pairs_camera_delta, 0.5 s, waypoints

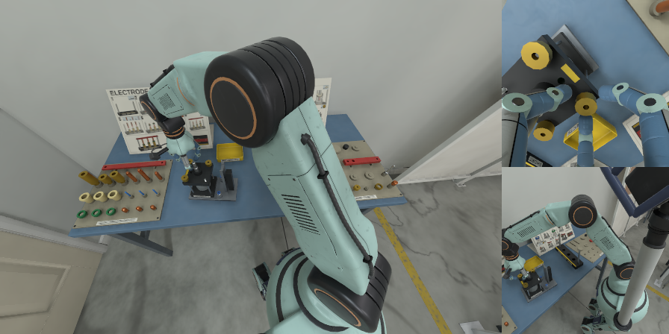R -235 -19 643, 0 58 81, -31 -77 55, 36, tips 0 -26 147, 22 13 146, -22 13 147. Base. Head -24 54. Camera 1520, 0 -58 -81

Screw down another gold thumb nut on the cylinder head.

position x=+0 y=+0 z=+0 rotation rx=+0.0 ry=+0.1 rz=+0.1 grip=-15 thumb thumb_x=+0 thumb_y=+9 thumb_z=+0 index index_x=-6 index_y=-3 index_z=+0 middle middle_x=+8 middle_y=-5 middle_z=+0 | base forward=+0 left=+0 turn_left=+0.0
